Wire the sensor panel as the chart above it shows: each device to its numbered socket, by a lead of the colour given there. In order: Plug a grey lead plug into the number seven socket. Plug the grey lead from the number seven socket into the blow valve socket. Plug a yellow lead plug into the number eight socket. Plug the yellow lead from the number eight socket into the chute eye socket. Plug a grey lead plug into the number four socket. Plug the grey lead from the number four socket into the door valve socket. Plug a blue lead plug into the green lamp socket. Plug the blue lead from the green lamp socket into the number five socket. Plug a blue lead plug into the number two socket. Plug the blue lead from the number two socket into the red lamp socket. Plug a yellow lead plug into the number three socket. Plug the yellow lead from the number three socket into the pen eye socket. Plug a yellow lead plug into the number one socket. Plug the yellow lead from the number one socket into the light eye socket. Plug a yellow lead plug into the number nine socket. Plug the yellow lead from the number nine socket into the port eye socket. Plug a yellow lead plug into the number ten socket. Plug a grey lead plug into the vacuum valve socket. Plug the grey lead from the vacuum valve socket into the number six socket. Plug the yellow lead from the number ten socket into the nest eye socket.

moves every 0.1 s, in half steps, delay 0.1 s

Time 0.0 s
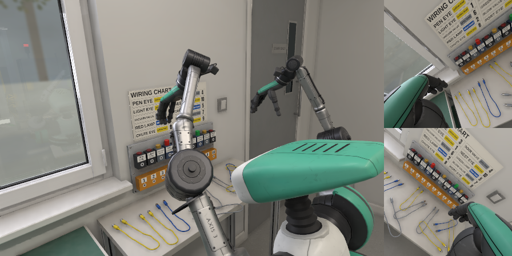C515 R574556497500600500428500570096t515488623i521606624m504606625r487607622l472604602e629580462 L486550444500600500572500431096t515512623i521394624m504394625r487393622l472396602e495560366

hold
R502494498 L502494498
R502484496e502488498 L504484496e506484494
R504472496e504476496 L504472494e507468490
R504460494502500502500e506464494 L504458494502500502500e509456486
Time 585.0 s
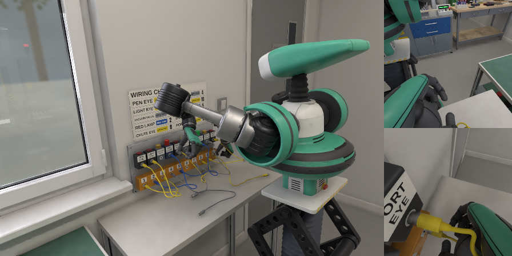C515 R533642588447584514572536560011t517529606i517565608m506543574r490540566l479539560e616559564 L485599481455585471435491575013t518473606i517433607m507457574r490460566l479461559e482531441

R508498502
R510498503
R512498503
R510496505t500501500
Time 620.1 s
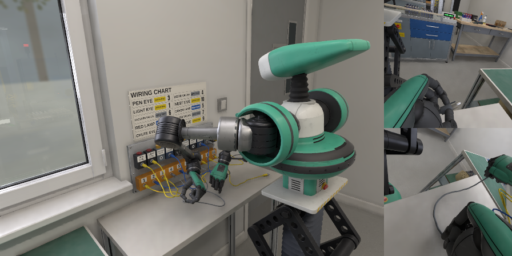C515 R526660519485599507459500409000t521544580i517548624m506544574r490540566l478538560e614579560 L487639461449569448429500570001t518466606i518443608m507455563r490457556l478458551e478559444

R477502513506500508500
R479502513504500508500
R483504511504500508500
R488504507
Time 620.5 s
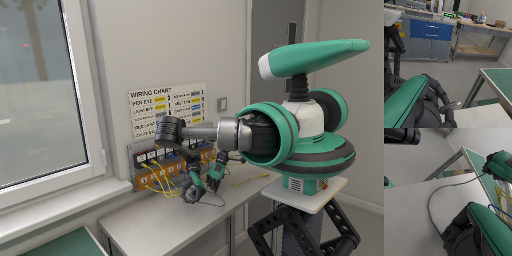C515 R521661522479597509459500409000t521544580i517548624m506544574r490540566l478538560e613580560 L487639461449569448429500570001t518466606i518443608m507455563r490457556l478458551e478559444

R492502506502500504500
R494500504
hold
hold
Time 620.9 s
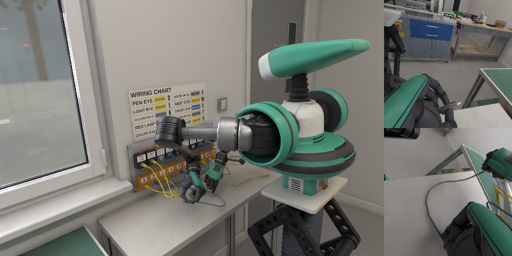C515 R519662523477597511459500409000t521544580i517548624m506544574r490540566l478538560e612581559 L487639461449569448429500570001t518466606i518443608m507455563r490457556l478458551e478559444

hold
R500500498
R498500496
R496502494
R494502496
R496502496
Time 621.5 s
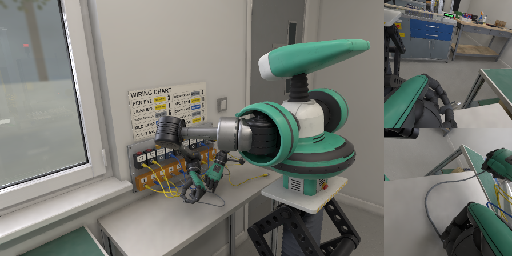C515 R518662523477597511459500409000t521544580i517548624m506544574r490540566l478538560e611581559 L487639461449569448429500570001t518466606i518443608m507455563r490457556l478458551e478559444

R496502498
R498502498
R498502498
R498504498
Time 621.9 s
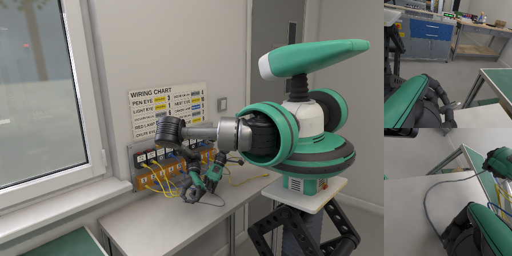C515 R517662522477597511459500409000t521544580i517548624m506544574r490540566l478538560e610582558 L487639461449569448429500570001t518466606i518443608m507455563r490457556l478458551e478559444

R498504498
R500504498
R500506500
R500508500
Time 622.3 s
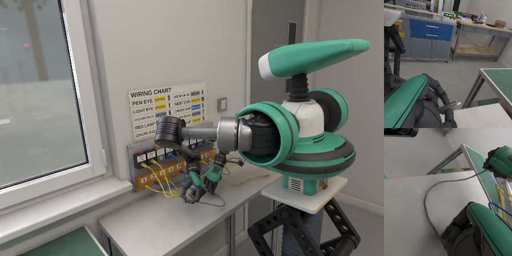C515 R517663522477597511459500409000t521544580i517548624m506544574r490540566l478538560e610582558 L487639461449569448429500570001t518466606i518443608m507455563r490457556l478458551e478559444

R500506500
R502504500
R502502500
hold
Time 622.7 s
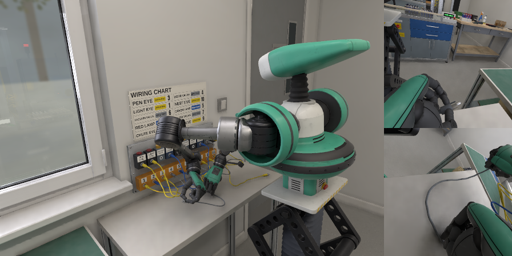C515 R517665522476597511459500409000t521544580i517548624m506544574r490540566l478538560e610583558 L487639461449569448429500570001t518466606i518443608m507455563r490457556l478458551e478559444

Ri500499500
hold
R502502500i500501500
R508500500i500501500
R512500503
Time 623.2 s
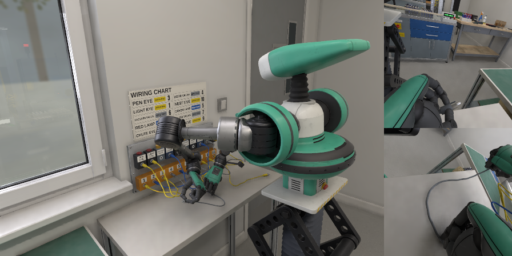C515 R517665522477597511459500409000t521544580i517546624m506544574r490540566l478538560e610583558 L487639461449569448429500570001t518466606i518443608m507455563r490457556l478458551e478559444

R512500503
R512498501
R512498501 Lt499497499i501505497
R510498503
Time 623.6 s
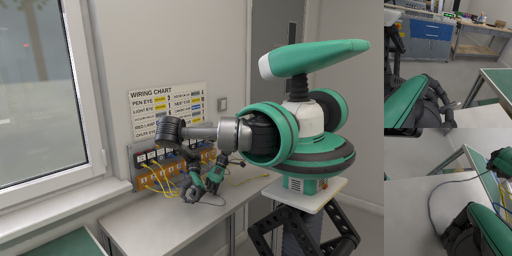C515 R520665522477597511459500409000t521544580i518546624m506544574r490540566l478538560e612583559 L487639461449569448429500570001t518466606i518443608m507455563r490457556l478458551e478559444

R512498501i499503501
R512500501
R512500501i499504501
R512500499i499504501
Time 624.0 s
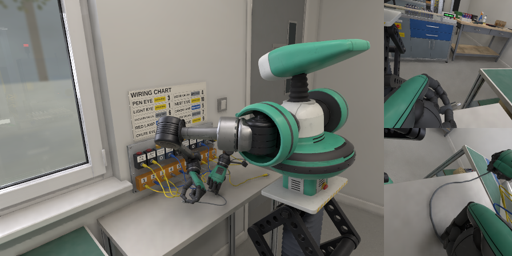C515 R522665522477597511459500409000t521544580i517547624m506544574r490540566l478538560e614582559 L487639461449569448429500570002t517466606i518443608m507455563r490457556l478458551e478559444

R512498499
R512498501i499505501
R512500501
R512500499
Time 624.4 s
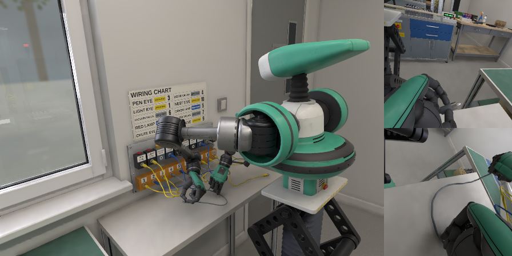C515 R525665522477597511459500409000t521544580i517548624m506544574r490540566l478538560e616582560 L487639461449569448429500570002t517466606i518443608m507455563r490457556l478458551e478559444

R512500499i499505501
R512500499
R512500499
R512500497i499503501
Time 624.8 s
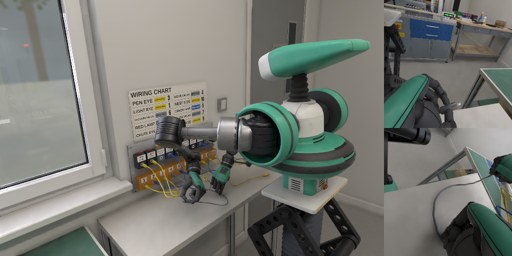C515 R527665522476597511459500409000t521544580i517548625m506544574r490540566l478538560e619581561 L487639461449569448429500570002t517466606i518443608m507455563r490457556l478458551e478559444

R510500497
R510500497i499503501
R512500497
R514500499i500501500
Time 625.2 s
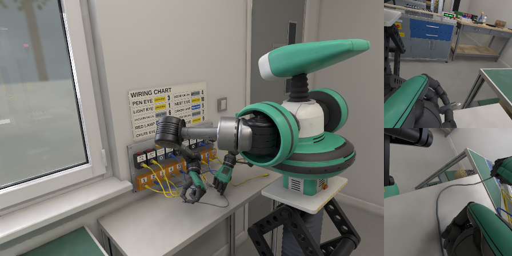C515 R530665522476597511459500409000t521544580i517551625m506544574r490540566l478538560e620581561 L487639461449569448429500570002t517466606i518443608m507455563r490457556l478458551e478559444

R512502499i500499500
R512502497i500500499
R512502495i501496499
R512502497
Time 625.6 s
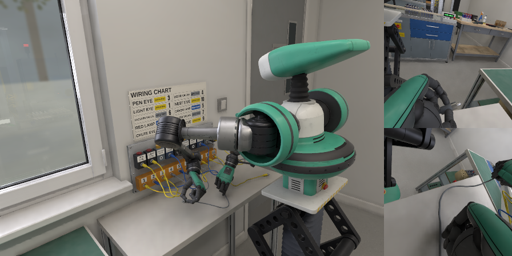C515 R532665521476597511459500409000t521544580i517550625m506544574r490540566l478538560e622580562 L487639461449569448429500570002t517466606i518443608m507455563r490457556l478458551e478559444

R512502497i500499500
R512502495i500499500
R512500497
R512500497
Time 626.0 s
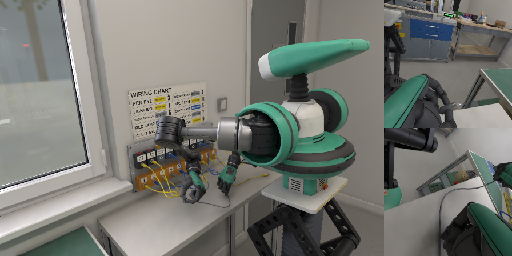C515 R535665520476597511459500409000t521544580i517547624m506544574r490540566l478538560e624580562 L487639461449569448429500570002t517466606i518443608m507455563r490457556l478458551e478559444

R510500497
R510500497i500501500
R512500497
R512500497i500499500
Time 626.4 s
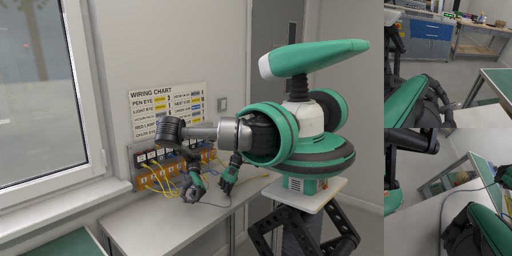C515 R537665519476597511459500409000t521544580i517548624m506544574r490540566l478538560e626580562 L487639461449569448429500570002t517466606i518443608m507455563r490457556l478458551e478559444

R512500497i499500500
R512500497
R510500495i500499500
R508500494
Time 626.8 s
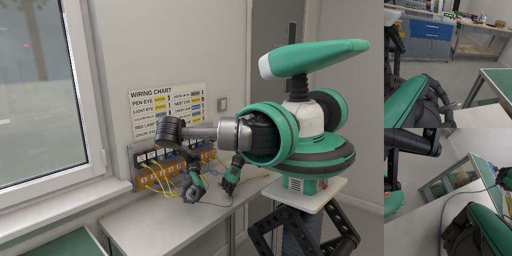C515 R540665519477597511459500409000t521544580i517548624m506544574r490540566l478538560e628579562 L487639461449569448429500570002t517466606i518443608m507455563r490457556l478458551e478559444

R510500495i500498500
R510500497i500501500
R510498497
R510498495i500502501
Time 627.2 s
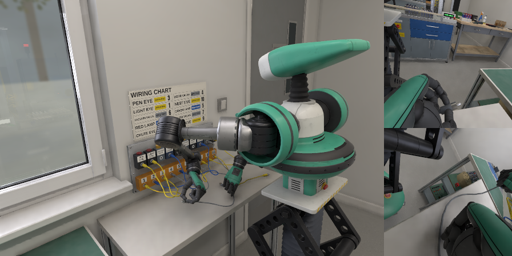C515 R542665518477597511459500409000t521544580i517546624m506544574r490540566l478538560e630579563 L487639461449569448429500570002t517466606i518443608m507455563r490457556l478458551e478559444

R510500495i500502501
R510500495
R510500495
R512498495e504492502
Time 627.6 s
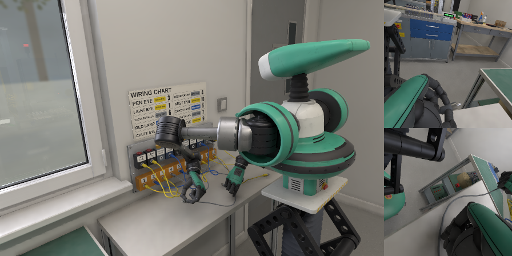C515 R544665517476597511459500409000t521544580i518548625m506544574r490540566l478538560e631579563 L487639461449569448429500570002t517466606i518443608m507455563r490457556l478458551e478559444

R512498495
R508500494
hold
hold
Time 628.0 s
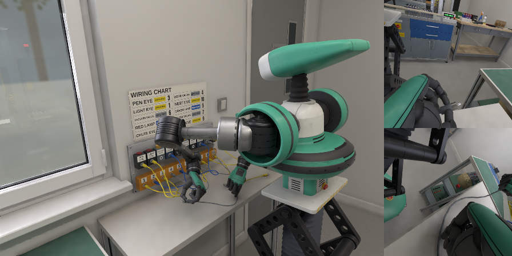C515 R546665516476597511459500409000t521544580i518548625m506544574r490540566l478538560e632577563 L487639461449569448429500570002t517466606i518443608m507455563r490457556l478458551e478559444

hold
hold
Ri499500500
hold
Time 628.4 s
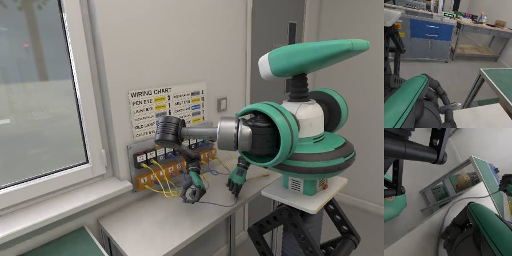C515 R546665515477597511459500409000t521544580i518548625m506544574r490540566l478538560e632578563 L487639461449569448429500570002t517466606i518443608m507455563r490457556l478458551e478559444

hold
R500498500
hold
hold
R498494500
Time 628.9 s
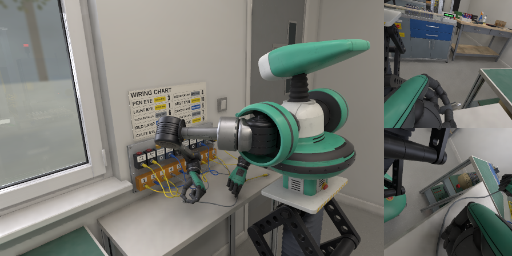C515 R546665515477597511459500409000t521544580i517548625m506544574r490540566l478538560e632577563 L487639461449569448429500570002t517466606i518443608m507455563r490457556l478458551e478559444

R496486500
R496478500
R496474500
R498472500498498496500
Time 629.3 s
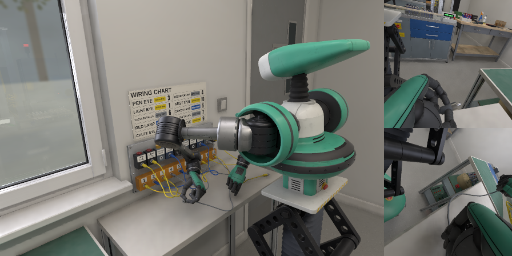C515 R546662516476597511459500409000t521544580i517548625m506544574r490540566l478538560e633576563 L487639461449569448429500570002t517466606i518443608m507455563r490457556l478458551e478559444

R500474504498494492500
R505474510497490488500
R515476517495486484500
R525476525495486482500
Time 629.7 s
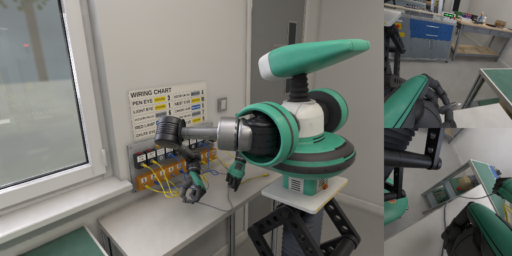C515 R546656516481598508463501407000t521544580i517548625m506544574r490540566l478538560e632574564 L487639461449569448429500570002t517466606i518443608m507455563r490457556l478458551e478559444

R530478532495486482500
R534480536495486482500
R538482536495484480500
R540484540495484480500
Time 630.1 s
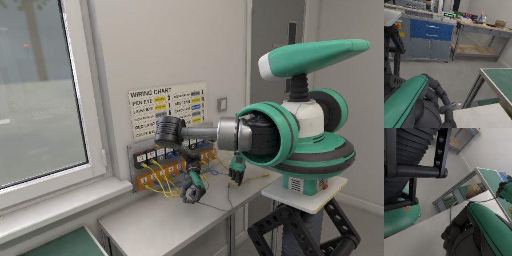C515 R553652522493600503474502404000t521544580i517548625m506544574r490540566l478538560e634571564 L487639461449569448429500570002t517466606i518443608m507455563r490457556l478458551e478559444

R542486544497486482500
R545488547497486482500
R546490545495486480500
R542492542495486480500
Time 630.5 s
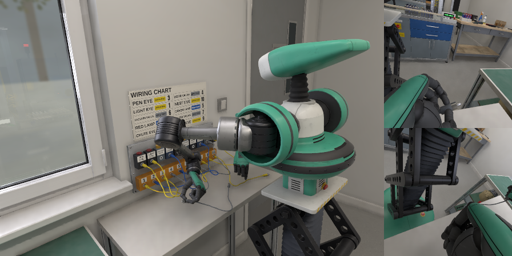C515 R562649532507600500485501401000t521544580i517548625m506544574r490540566l478538560e636569565 L487639461449569448429500570002t517466606i518443608m507455563r490457556l478458551e478559444

R538496540497484482500
R536500538501484482500e488490501
R534502536503486484500e488490501
R534502536503486486500e492492502
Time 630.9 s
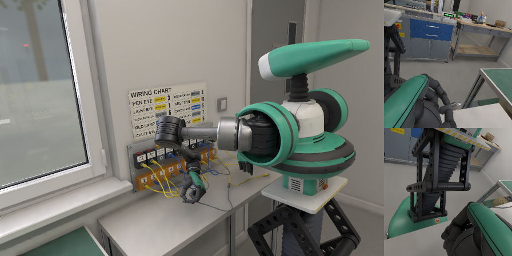C515 R571647540520598499496500400000t521544580i517548625m506544574r490540566l478538560e635568565 L487639461449569448429500570002t517466606i518443608m507455563r490457556l478458551e478559444

R534502536503486486500 Lt501497498
R534502538503486484500
R532502538503486484500
R532504536503484486500
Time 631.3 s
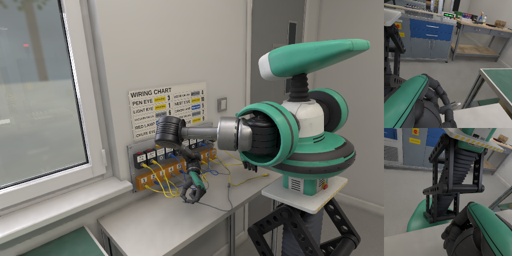C515 R579648548530595503506502400000t521544580i517548625m506544574r490540566l478538560e634567565 L487639461449569448429500570002t518466606i518443608m507455563r490457556l478458551e478559444

R532506532503484486500
R534508532503486486500
R534508534503486486500
R534508536503486486500
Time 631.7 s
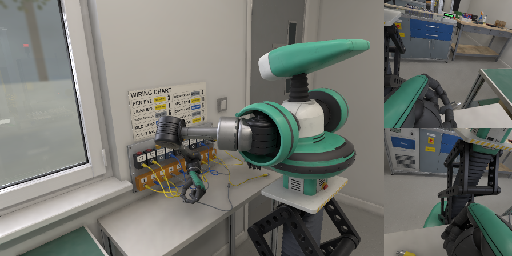C515 R587649556538592509517502402000t521544580i517548625m506544574r490540566l478538560e632567565 L487639461449569448429500570002t518466606i518443608m507455563r490457556l478458551e478559444

R532510534501486486500
R530510530501486488500
R529510524503488490500
R523508519503490490500
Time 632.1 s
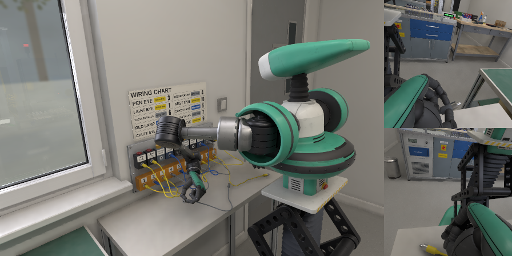C515 R594651564546588514528500404000t521544580i517548625m506544574r490540566l478538560e630568565 L487639462449569448429500570002t518466606i518443608m507455563r490457556l478458551e478559444

R517508517502492492500
R511506513
R508504508500498496500
R504502504500498498500
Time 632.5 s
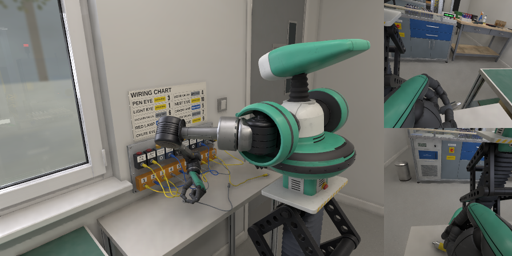C515 R598653568549585518533500406000t521544580i517548625m506544574r490540566l478538560e630568565 L487639461449569448429500570002t518466606i518443608m507455563r490457556l478458551e478559444

hold
hold
hold
Rt500501504i499505501
Rt499496522i498521504
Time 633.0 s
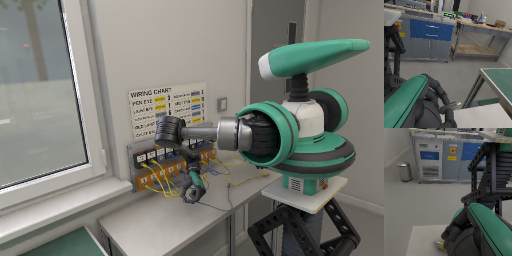C515 R599653568550585518534500406000t521544580i517548625m506544574r490540566l478538560e629569565 L487639461449569448429500570002t518466606i518443608m507455563r490457556l478458551e478559444

Rt496476540i497540503
Rt495452538i499549499l501501500
Rt495449521i500534497
Rt498468505
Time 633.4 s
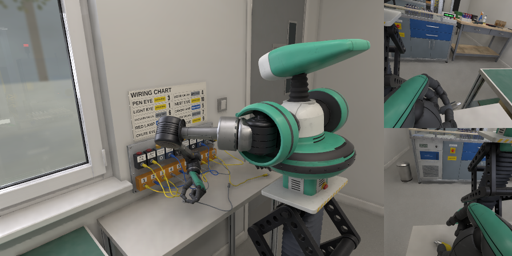C515 R599653568550585518534500406039t516513624i515589628m506544574r490540566l478539560e629569565 L487639461449569448429500570002t518466606i518443608m507455563r490457556l478458551e478559444

Rt500486498i500513496
Rt500495499i500510497
hold
hold
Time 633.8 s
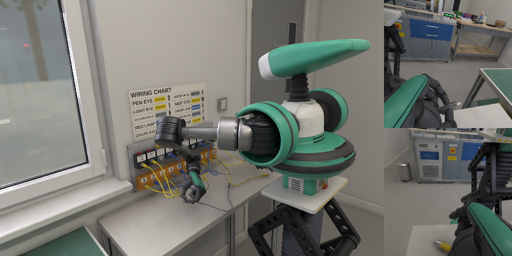C515 R599653568550585518534500406069t515489623i515602625m506544574r490540566l479539560e629569565 L487639461449569448429500570002t518466606i518443608m507455563r490457556l478458551e478559444

L498500498
L496500496
L494500494
L492500492
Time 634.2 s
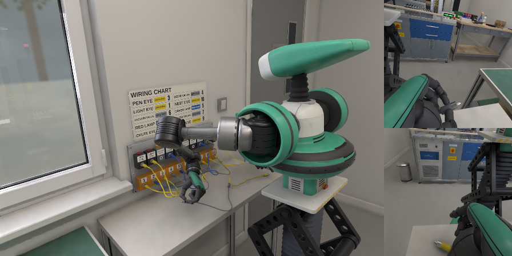C515 R599653568550585518534500406071t515488623i515604624m506544574r490540566l479539560e629569565 L487639461449569448429500570002t518466606i518443608m507455563r490457556l478458551e478559444

L491500489502500498500
L489500487
L485498485
L483498483
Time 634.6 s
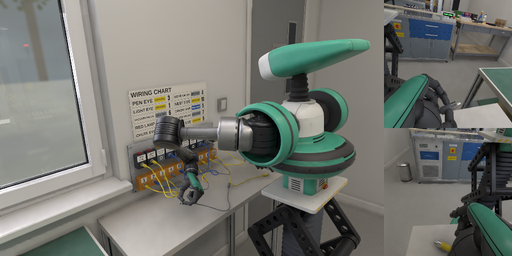C515 R599653568550585518534500406071t515488623i515604624m506544574r490540566l479539560e629569565 L484639459449570449429500570002t518466606i518443608m507455563r490457556l478458551e477558441

L481500483502500498500
L481500483
L483498483
L483498483
